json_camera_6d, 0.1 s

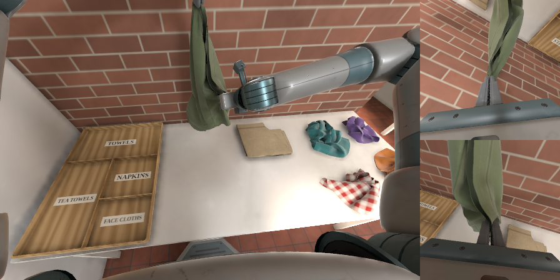R 61 -154 616, -23 -17 96, 96 -23 19, 5. L -34 -415 447, -8 -10 99, -77 64 0, 3. Base. Head -7 51. Camera 1572, 0 -63 -78
{"right": {"position": [0.061, -0.154, 0.616], "rotation": [-0.185, -0.959, -0.216, 0.955, -0.227, 0.189], "gripper": 0.005}, "left": {"position": [-0.034, -0.415, 0.447], "rotation": [0.631, 0.766, 0.123, -0.772, 0.636, 0.002], "gripper": 0.003}, "base": [0.000, 0.000, 0.000], "head": [-0.114, 0.884]}

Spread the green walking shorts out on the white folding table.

{"right": {"position": [0.072, -0.152, 0.603], "rotation": [-0.223, -0.950, -0.217, 0.935, -0.272, 0.229], "gripper": 0.006}, "left": {"position": [-0.034, -0.415, 0.447], "rotation": [0.633, 0.764, 0.124, -0.771, 0.637, 0.004], "gripper": 0.003}, "base": [0.000, 0.000, 0.000], "head": [-0.114, 0.884]}
